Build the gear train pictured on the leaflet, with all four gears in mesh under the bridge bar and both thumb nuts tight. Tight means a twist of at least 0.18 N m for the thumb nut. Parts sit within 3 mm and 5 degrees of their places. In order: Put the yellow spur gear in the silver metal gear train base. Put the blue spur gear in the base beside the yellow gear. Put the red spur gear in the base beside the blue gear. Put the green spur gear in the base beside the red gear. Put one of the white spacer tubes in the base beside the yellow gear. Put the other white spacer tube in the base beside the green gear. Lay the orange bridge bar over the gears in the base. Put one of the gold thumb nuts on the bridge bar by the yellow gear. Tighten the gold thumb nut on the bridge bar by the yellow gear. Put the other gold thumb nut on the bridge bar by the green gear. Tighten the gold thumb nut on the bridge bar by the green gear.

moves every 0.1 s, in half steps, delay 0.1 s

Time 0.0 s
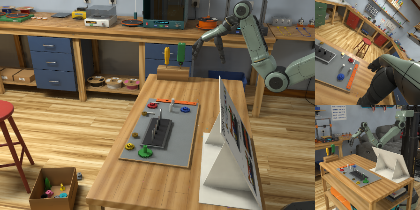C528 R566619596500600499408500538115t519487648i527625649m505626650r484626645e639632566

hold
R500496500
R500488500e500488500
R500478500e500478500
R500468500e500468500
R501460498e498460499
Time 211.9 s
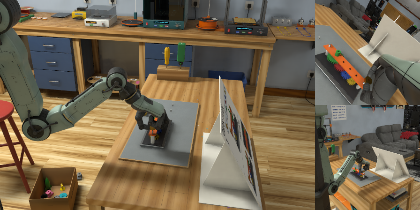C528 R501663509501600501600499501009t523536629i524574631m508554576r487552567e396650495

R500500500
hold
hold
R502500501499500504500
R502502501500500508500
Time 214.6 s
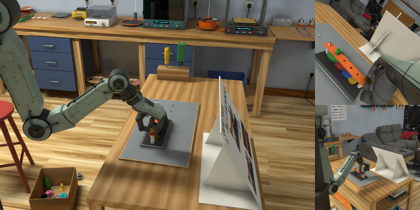C528 R501665509499600501600501501009t523536629i524574631m508554576r487552567e397649495

hold
hold
R502500501
hold
R499502502
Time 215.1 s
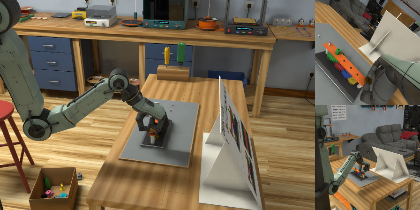C528 R501665509499600501600501501009t523536629i524574631m508554576r487552567e397649495

R499502502
hold
R500502500
R502502501
hold
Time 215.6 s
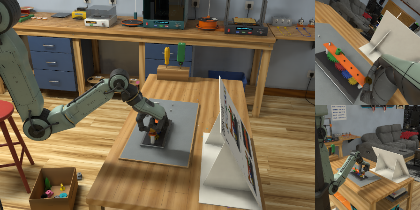C528 R501666509499600501600501501009t523536629i524574631m508554576r487552567e397649495

hold
R500502500
hold
hold
hold
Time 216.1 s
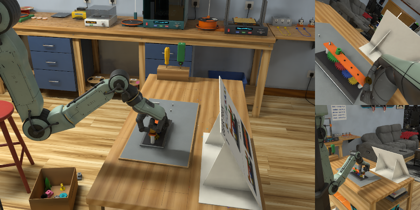C528 R501666509499600501600501501009t523535629i524573630m508554576r487552567e397649495

hold
hold
R500502500
hold
hold
R500502500
R501502498
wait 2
R500504500
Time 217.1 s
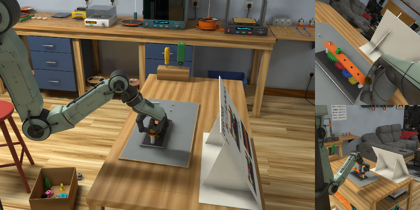C528 R501667509499600501600501501009t523535629i524573630m508554576r487552567e396650495

R500500500
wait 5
Ri501496499m500500501r500500501
Rt500500499i500503500m500500502r500499502
R501500498t500497500i501505500m500500503r500499503
Rt496498500i504503500m500500503
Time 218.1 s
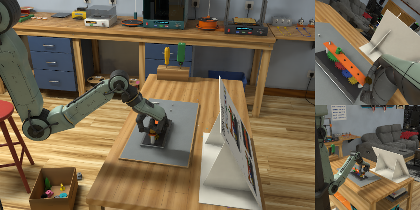C528 R501666509499600501600501501010t523535629i524574631m508554577r487552568e396650495

Rt491500500i509500500m500500503r500500502
R502500501t487502500i512496500r500500502
Rt488504500i509495500m500500502
Rt495505500i504494500r500500502
Rt501507500i499493499m500500502
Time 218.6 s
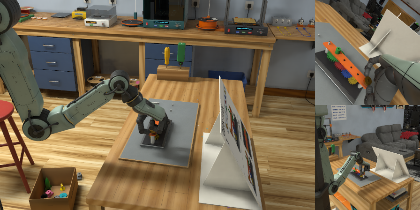C528 R502667509499600501600501501011t511534629i536575631m508554581r487551571e396650495

Rt505508499i496492498
Rt506506499i496494498
Rt505504499i496496498r500499501
Rt506503498m500500501
Rt507503498i495497497
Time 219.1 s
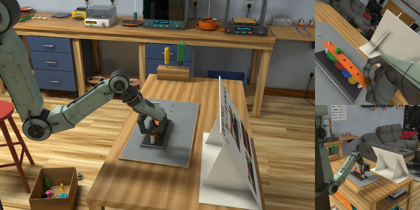C528 R502666509499600501600501501002t510540630i536569631m508554583r487551573e396650495

Rt508503498i495497497
Rt508503498i494497497
Rt508504498i494497498
Rt508504498i495496498
Rt507505498i496495498
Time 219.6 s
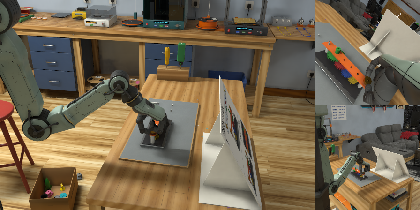C528 R501667509498600501600502501007t517537630i528573631m508554584r487550574e396650495

Rt504499499i497500499
Rt503499499i499503499
Rt502498499i500505500
Rt499499499i502503500
Rt493500499i507501500
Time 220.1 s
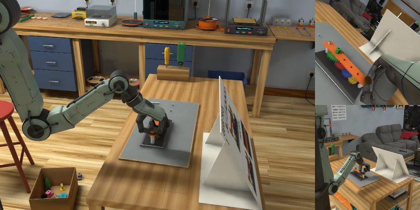C528 R501667509499600501600501501012t522534630i524576630m508554584r487550574e396650495

Rt488502500i511497500
Rt487504500i512495500
Rt492505500i507494500
Rt499506500i501494499
Rt504507499i496493498
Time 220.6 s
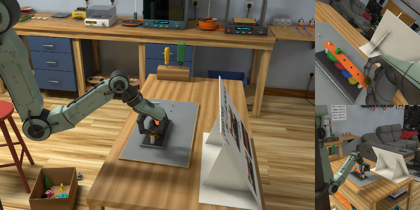C528 R502667509499600501600501501007t508537629i538573631m508554584r487550574e396650495

Rt505507499i495493498
Rt505504499
Rt506503499i497496498
Rt507503498i496497497
Rt508503498i495497498
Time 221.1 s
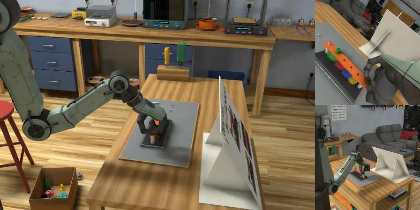C528 R502666509499600501600501501002t510540630i535569631m508554584r487550574e396650495

Rt508503498i494497498
Rt508504498i494497498
Rt508504497i495496497
Rt508505497i496496497
hold
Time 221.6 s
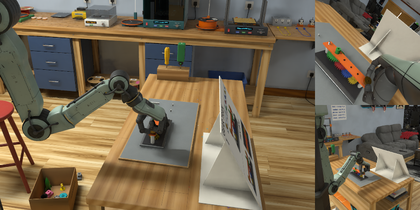C528 R501667509498600501600501501008t518536630i527573631m508554584r487550574e396650495

Rt503499499i498501500
Rt502498499i500504500
Rt501498499i501504500
Rt496499500i505502500
Rt490501500i510499500
